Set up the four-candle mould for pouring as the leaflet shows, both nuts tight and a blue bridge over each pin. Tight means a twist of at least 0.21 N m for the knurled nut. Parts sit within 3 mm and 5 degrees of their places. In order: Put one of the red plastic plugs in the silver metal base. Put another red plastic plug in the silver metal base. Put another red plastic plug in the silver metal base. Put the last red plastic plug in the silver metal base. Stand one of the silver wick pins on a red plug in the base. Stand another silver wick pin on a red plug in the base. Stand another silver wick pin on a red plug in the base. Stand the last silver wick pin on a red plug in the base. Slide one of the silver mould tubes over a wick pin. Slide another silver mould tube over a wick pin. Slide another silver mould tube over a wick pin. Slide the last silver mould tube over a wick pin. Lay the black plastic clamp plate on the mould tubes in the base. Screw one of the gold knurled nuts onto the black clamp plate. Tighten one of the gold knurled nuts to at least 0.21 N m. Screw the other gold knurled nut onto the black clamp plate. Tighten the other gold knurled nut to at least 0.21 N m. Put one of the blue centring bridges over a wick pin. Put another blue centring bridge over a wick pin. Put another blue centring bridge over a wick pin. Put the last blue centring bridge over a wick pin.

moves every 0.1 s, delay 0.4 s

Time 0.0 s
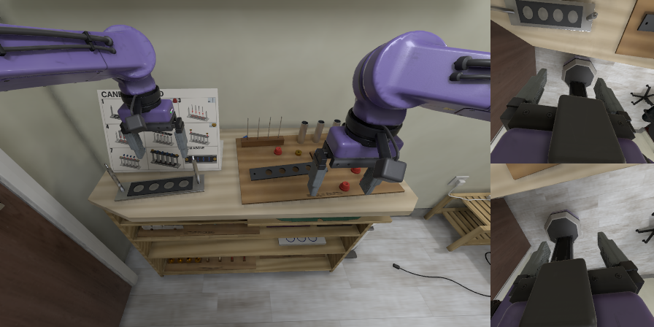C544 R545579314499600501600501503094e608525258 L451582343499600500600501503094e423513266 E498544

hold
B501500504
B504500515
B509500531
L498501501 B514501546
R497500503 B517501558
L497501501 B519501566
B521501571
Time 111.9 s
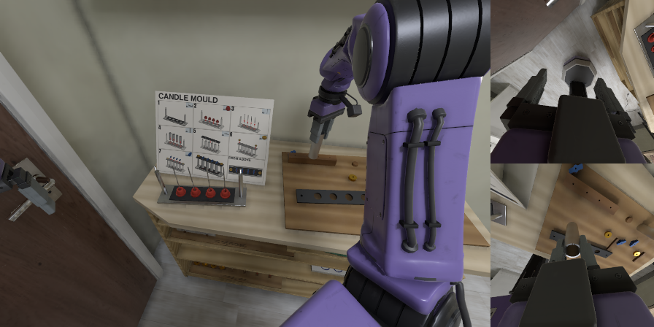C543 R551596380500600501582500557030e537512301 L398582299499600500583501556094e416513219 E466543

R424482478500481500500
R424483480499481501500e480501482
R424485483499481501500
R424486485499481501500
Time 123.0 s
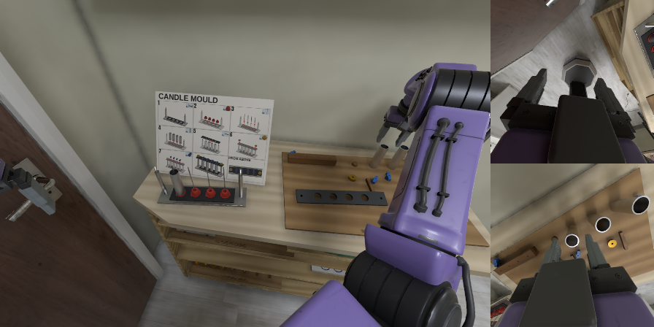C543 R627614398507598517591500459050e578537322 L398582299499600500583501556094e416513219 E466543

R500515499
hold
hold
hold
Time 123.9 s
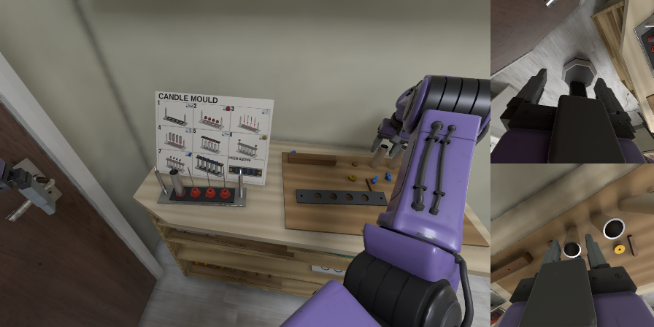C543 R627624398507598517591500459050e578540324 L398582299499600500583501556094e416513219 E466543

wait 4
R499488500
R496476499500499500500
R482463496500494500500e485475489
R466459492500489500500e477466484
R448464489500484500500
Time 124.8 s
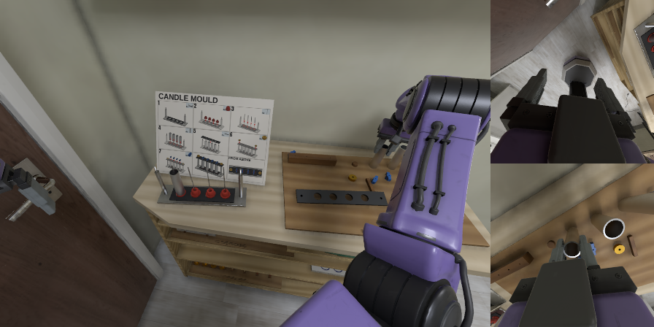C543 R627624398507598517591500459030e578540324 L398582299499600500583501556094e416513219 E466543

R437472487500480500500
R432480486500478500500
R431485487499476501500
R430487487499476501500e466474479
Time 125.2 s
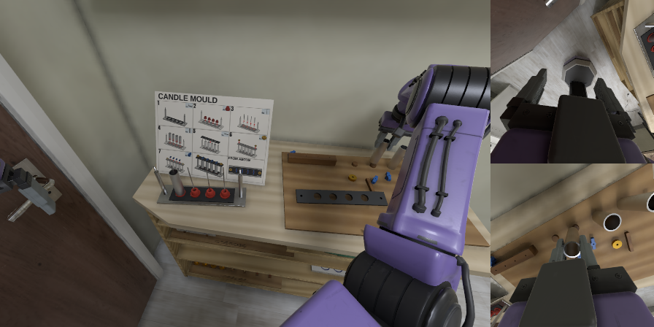C543 R621614396506598517594500465030e572530319 L398582299499600499583501556094e415513219 E466543

R429488486499476501500e465477480
R427488486500476500500e464479479
R425488485500476500500e463482479
R426488485499476500500e465484478
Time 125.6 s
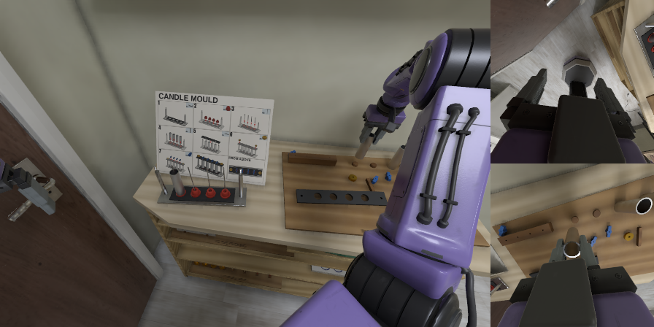C543 R600607393502598519599500488030e563520312 L398582299499600500583501556094e416513219 E466543

R427488484499476501500e470486478
R427490484499476501500
R427490483500476501500
R427490483500475500500
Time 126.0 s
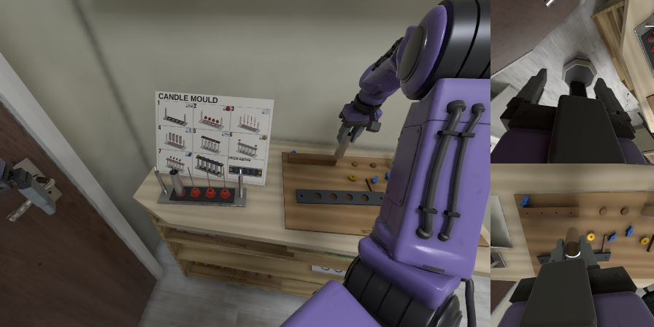C543 R578603388498598519599500513030e551514305 L398582299499600500583501556094e416513219 E466543

R427488483500475500500
R427488483499476500500
R427487484499476501500
R427487485499476501500
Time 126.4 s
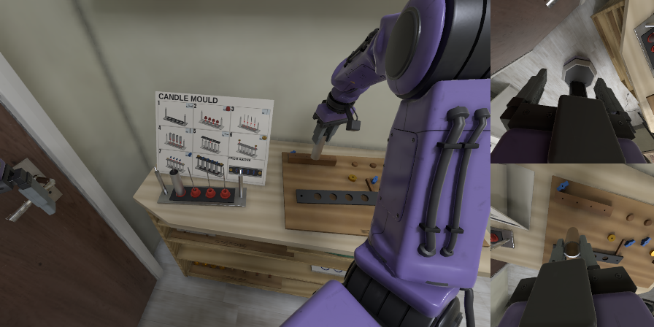C543 R555600383493598517592500538030e544510298 L398583299499600500583501556094e416513219 E466543

R426486485500476501500e484499490
R426485484500476501500
R426484483500476500500
R425484482500476500500
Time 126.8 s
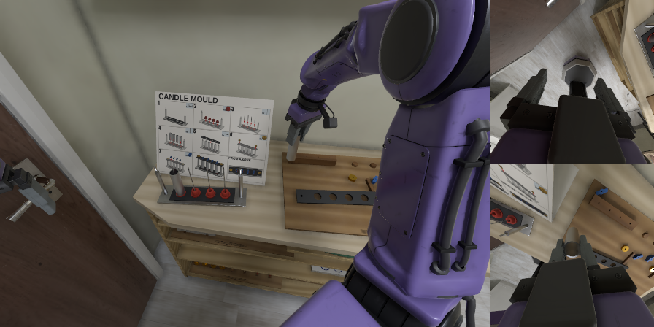C543 R532596378489598514579500561030e539508293 L398583299499600500583501556094e416513219 E466543

R425484482500476501500
R426484483500476501500
R427483485500476501500
R428482486500477501500
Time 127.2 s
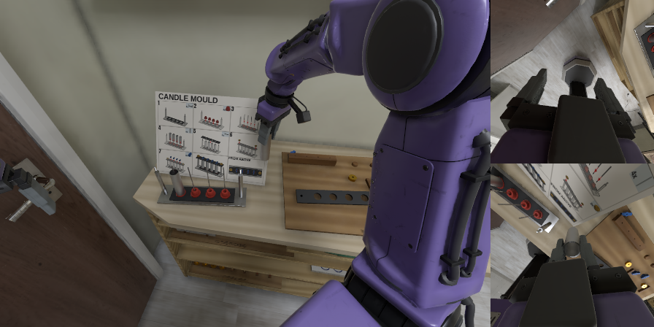C543 R509591373486598511561500579030e534508290 L398583299499600500583501556094e416513219 E466543

R429482486499477501500
R429484485499477501500
R431490485500477500500
R443503488500481500500
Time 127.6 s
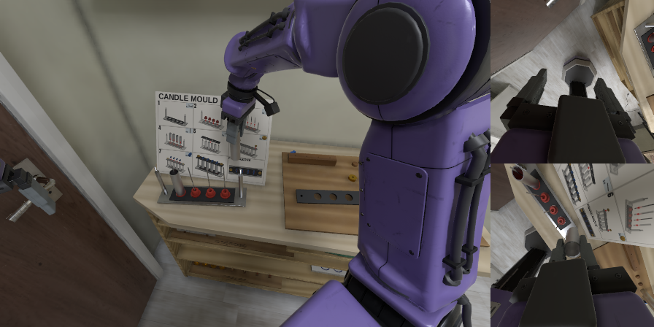C543 R486586368483598507539500592030e529510291 L398583299499600500583501556094e416513219 E466543

R457517491500486501500
R475529495500492501500
R489536498
R498543500
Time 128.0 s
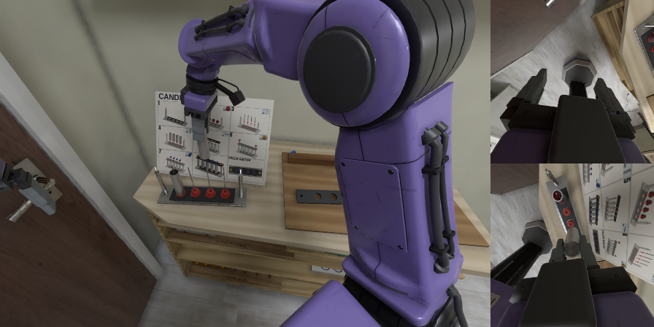C543 R464582363482598502515501599030e522514296 L398583299499600500583501556094e416513219 E466543

R501551500
R502555499
R501556499e488512508
R501549499
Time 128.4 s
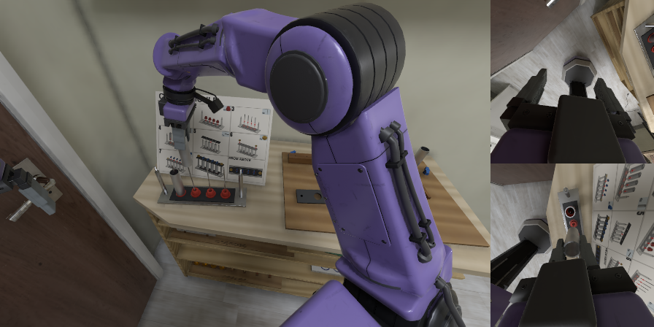C543 R456591362482598500505501600030e518518299 L398583299499600500583501556094e416513219 E466543

R502539499
R502524500
R501513500
hold
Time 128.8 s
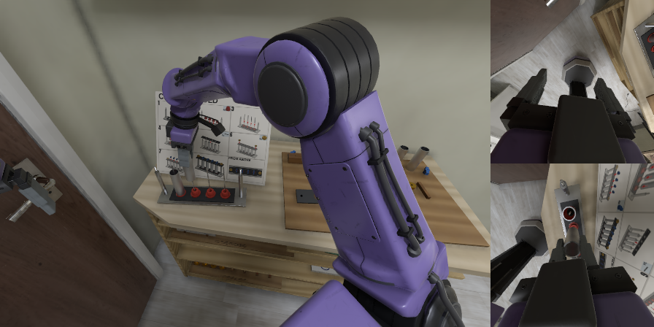C543 R456608361482598500505501600030e515521302 L398583299499600500583501556094e416513219 E466543

hold
hold
hold
hold
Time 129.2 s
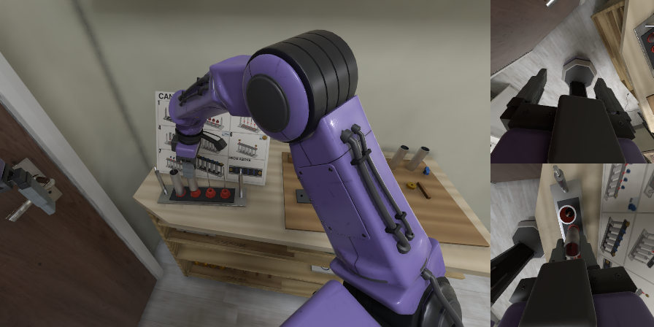C543 R456616361482598500505501600030e513523303 L398582299499600500583501556094e416513219 E466543

R501500500
R501503500
R501505500
R501507500
R501507501
R500507501
R500507500
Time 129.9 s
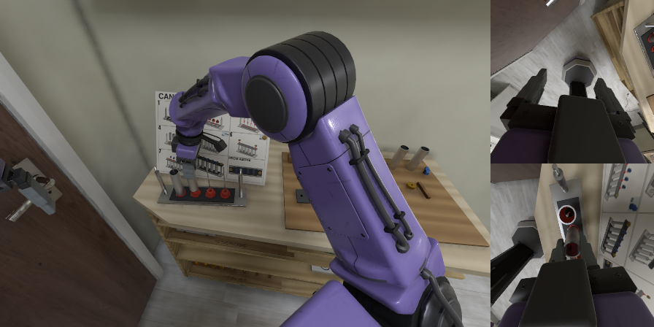C543 R457616362482598500505501600030e513523303 L398582299499600500583501556094e416513219 E466543

R500507500
R500508500
R500508500
R500508499
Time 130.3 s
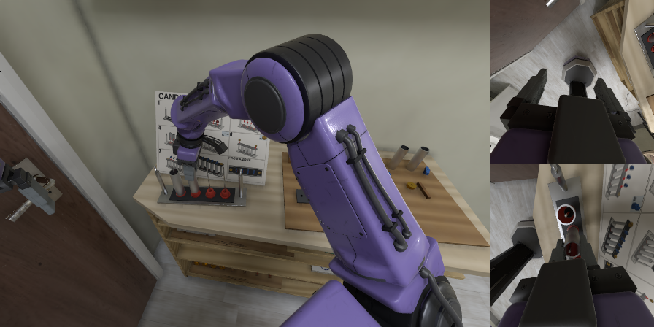C543 R457619362482598500505501600030e513524304 L398582299499600500583501556094e416513219 E466543

hold
hold
hold
R500500500
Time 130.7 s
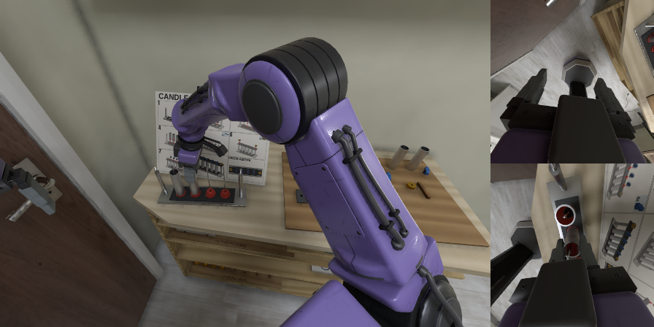C543 R457621362482598500505501600030e512525305 L398582299499600500583501556094e416513219 E466543

hold
hold
R500500500500500500515
hold
hold
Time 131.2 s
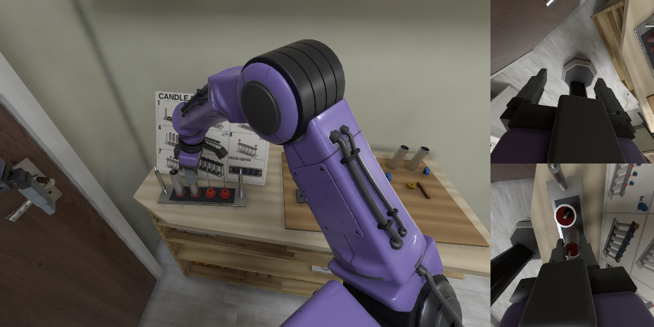C543 R457622362482598500505501600030e512525305 L398582299499600500583501556094e416513219 E466543

hold
R500496500
R500487500
R500475500
R500463500
R507458500500502500500
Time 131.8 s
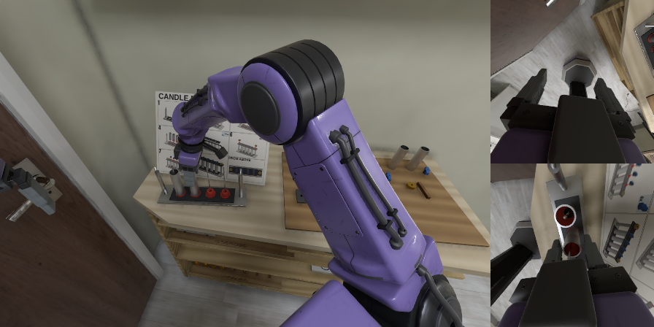C543 R457622362482598500505501600045e512525305 L398582299499600500583501556094e416513219 E466543

R524462499500507501500e518479482
R544472499500513501500
R562483498500517502500
R572491499500520502500
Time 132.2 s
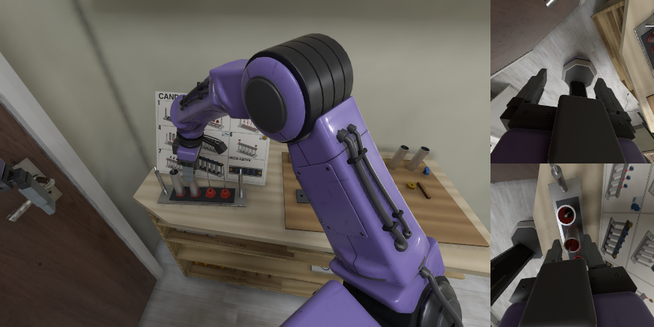C543 R457614362482598501505500600045e515522303 L398582299499600500583501556094e416513219 E466543

R576496499500521502500
R577498499500522501504
R577501500500522501500
R577502502500523501497e526488482
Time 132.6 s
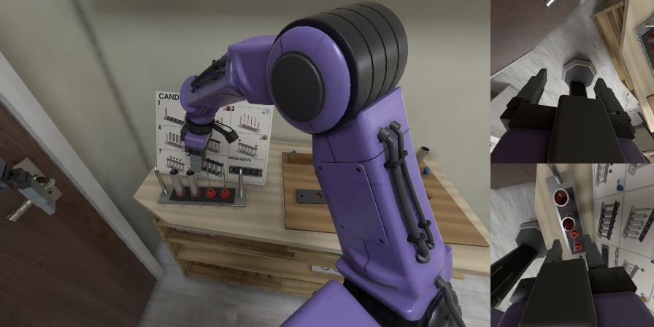C543 R470606362480598504518500598045e524514296 L398582299499600500583501556094e416513219 E466543

R576502505500523501500
R576501507501523501500e517494487
R576501510501523501500e509496490
R577501511501523501500e504498493
